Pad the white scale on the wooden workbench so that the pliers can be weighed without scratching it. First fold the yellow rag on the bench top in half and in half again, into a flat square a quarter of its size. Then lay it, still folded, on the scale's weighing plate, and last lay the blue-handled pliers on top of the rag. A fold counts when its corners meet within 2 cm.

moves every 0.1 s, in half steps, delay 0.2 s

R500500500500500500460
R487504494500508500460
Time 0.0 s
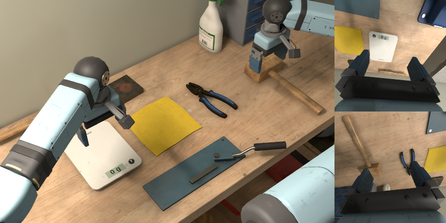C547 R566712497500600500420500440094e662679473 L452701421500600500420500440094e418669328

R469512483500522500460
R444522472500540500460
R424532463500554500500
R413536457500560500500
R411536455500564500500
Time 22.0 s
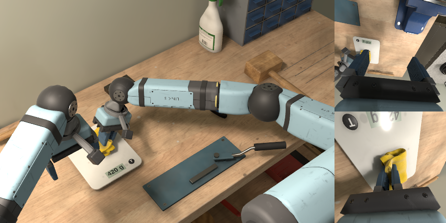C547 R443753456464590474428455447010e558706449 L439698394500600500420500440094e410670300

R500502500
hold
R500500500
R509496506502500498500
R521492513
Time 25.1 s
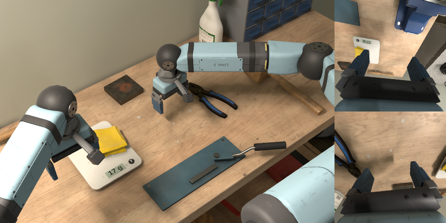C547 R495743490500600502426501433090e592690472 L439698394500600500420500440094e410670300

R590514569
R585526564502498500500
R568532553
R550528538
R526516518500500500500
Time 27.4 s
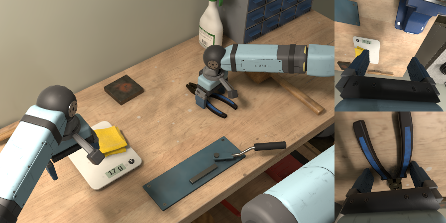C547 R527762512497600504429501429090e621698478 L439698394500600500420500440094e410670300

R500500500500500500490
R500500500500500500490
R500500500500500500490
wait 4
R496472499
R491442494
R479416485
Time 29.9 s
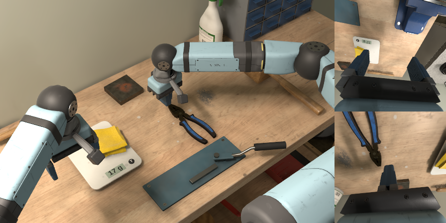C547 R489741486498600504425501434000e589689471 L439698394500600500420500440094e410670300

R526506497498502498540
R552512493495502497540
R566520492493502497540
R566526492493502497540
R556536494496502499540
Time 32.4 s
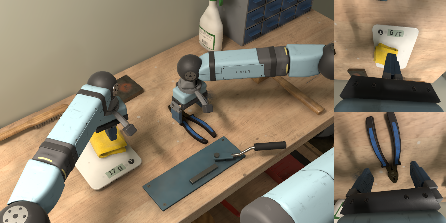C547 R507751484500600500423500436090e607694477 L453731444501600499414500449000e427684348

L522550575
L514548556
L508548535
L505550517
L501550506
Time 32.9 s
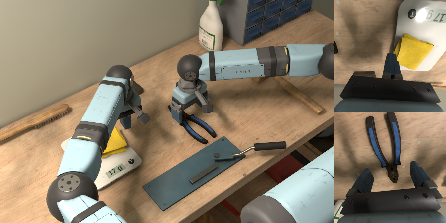C547 R508751484500600500423500436090e607694477 L460745467500600500413500450000e446691368

L498544502
L500524500500500500500
L500506500
hold
hold
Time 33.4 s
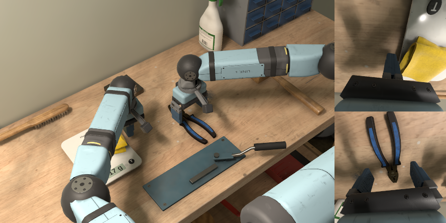C547 R507751484500600500423500436090e607694477 L460757469500600500413500450000e450698370

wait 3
L502500498
hold
L500500500
hold
hold
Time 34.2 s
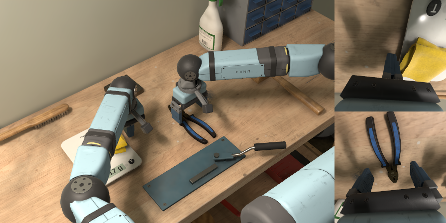C547 R507751484500600500423500436090e607694477 L460757469500600500413500450000e449698370

L491500496
L484500491
L479500487e483492487
L479500487
L482500489
L484500491
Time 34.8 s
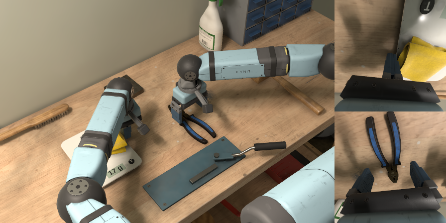C547 R507751484500600500423500436090e607694477 L457757467500600500413500450000e447697368

L489500494
hold
hold
L506476501
L508450499
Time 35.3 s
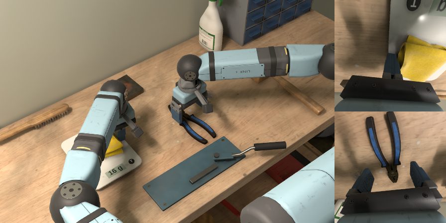C547 R507751484500600500423500436090e607694477 L454757465500600500413500450000e445697366

L499430482
L489422459e456456459
L476420437500498500500e440452440
L471426418e434458427
L470438404500496498500e431468413
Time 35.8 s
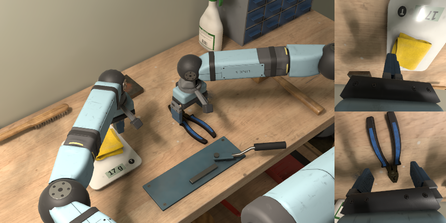C547 R508751484500600500423500436090e607694477 L454743461500600500413500450000e439690362

L471446396500494498500
L471452394498492500500
L471452394498492500500
L471452394498494498500e455478398
L471450394498494498500e464474401
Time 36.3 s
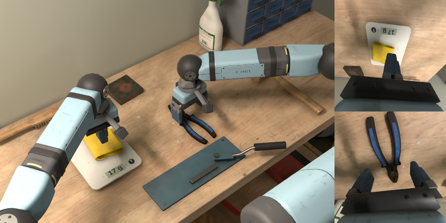C547 R507751484500600500423500436090e607694477 L446726435500600501416500446000e421681338

L471452396498494500500e470480400
L474456401498494500500e477484407
L478464421
L484474444500496498500
L493488471
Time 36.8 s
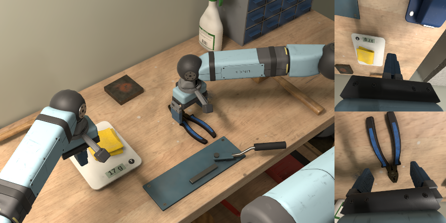C547 R507751484500600500423500436090e607694477 L438712406499600500419500441000e411675310

hold
L498500500498500500500
hold
R500502500
R500516500
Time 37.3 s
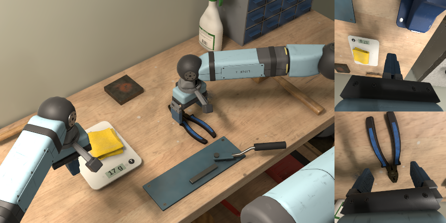C547 R507751484500600500423500436090e607694477 L436709398500600500420500440000e410675302

R502530500
R502536500
R502534500
R502530500
R500526500
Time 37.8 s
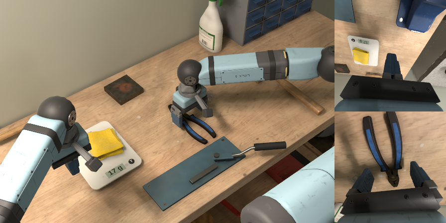C547 R508756484500600500423500436090e607696476 L436709398500600500420500440000e410675302

R500516500
hold
hold
hold
hold
hold
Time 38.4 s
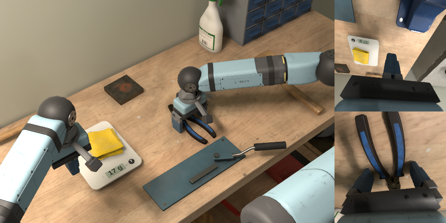C547 R508762484500600500423500436090e607699476 L436709398500600500420500440000e410675302

hold
R500498502
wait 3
R500500500500500500460
R500500500500500500460
R500500500500500500460
R500500500500500500460
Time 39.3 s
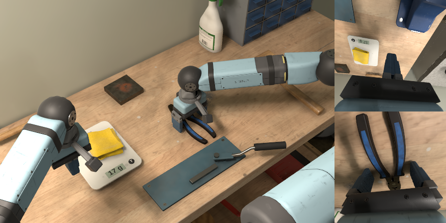C547 R508761484500600500423500436090e607699476 L436709398500600500420500440000e410675302

R500502500500500500490
R500502500500500500490
R500502500500500500490
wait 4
R493474497
R485446495
R467424486500504500500
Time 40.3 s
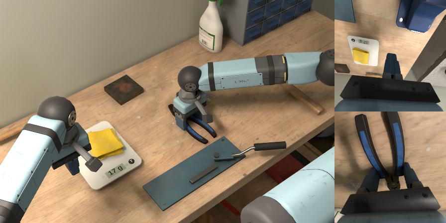C547 R508761484500600500423500436060e607699476 L436709398500600500420500440000e410675302

R449422475500510498500
R425444465500522500500
R407476460500532500500
R400494455500534500500
R400498453500534500500
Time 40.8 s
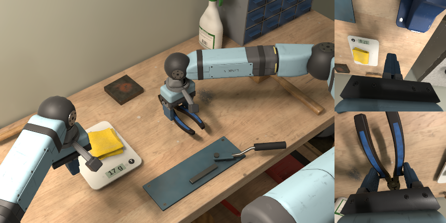C547 R496745479500600500418500443060e596692474 L436709398500600500420500440000e410675303

R400498453502534502500
R400498455502534502500
R400498455500534500500
R400498455500536500500
R405500456500536502500
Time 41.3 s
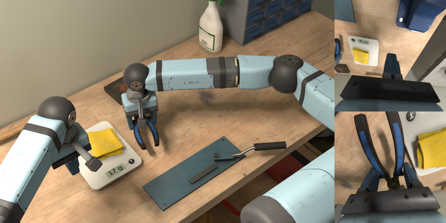C547 R468744466500600500404500473060e568692460 L436709398500600500420500440000e410675302

R416506460500534502500
R442520474502520502500
R467532486502506502500
R487534496
R498530500
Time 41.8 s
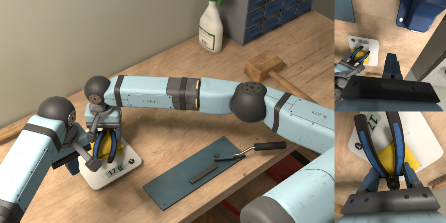C547 R445747455501600500400501503060e543694435 L436709398500600500420500440000e410675303

R500518502
hold
hold
hold
R500504502500500500522
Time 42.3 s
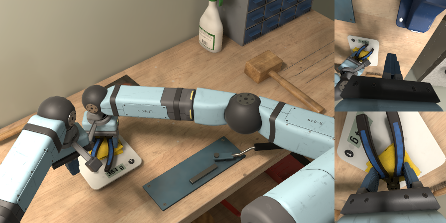C547 R443753455500600500400500503060e540697431 L436709398500600500420500440000e410675302

hold
hold
hold
hold
hold
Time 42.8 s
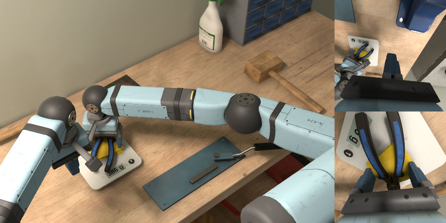C547 R443753455500600500400500503082e540697431 L436709398500600500420500440000e410675302

R500486500
R500460500
R509436496500500502500
R526424487503500506500
R543424482504500509500
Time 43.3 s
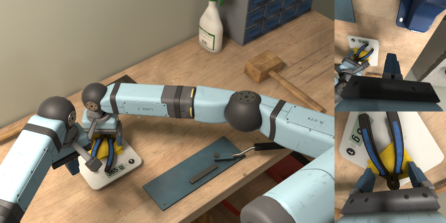C547 R443749455500600500400500503082e541695432 L436709399500600500420500440000e410675302

R559440475504500513500
R570454469507500517500
R579456465508500519500
R585454462506500519500
R577460466505500517500
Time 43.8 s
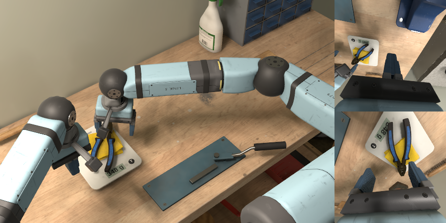C547 R456731449489599506401489503082e561685455 L436709398500600500420500440000e410675302

R559468475504500513500
R534482484
R513496494500500502500
hold
hold
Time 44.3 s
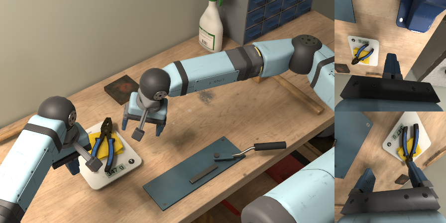C547 R474721442475596511403474502082e581680468 L436709398500600500420500440000e410675303

hold
hold
hold
hold
hold
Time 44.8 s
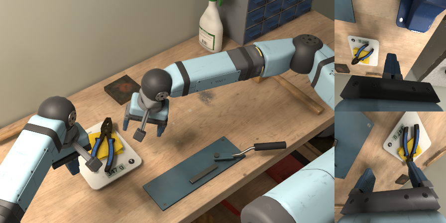C547 R474722442474596511403474502082e581681468 L436709398500600500420500440000e410675303

hold
hold
hold
hold
hold
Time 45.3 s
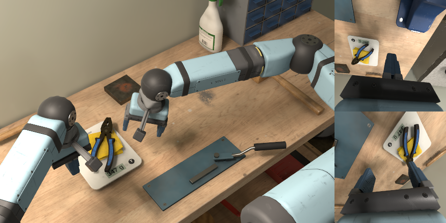C547 R474722442475596511403474502082e581681468 L436709398500600500420500440000e410675303

done
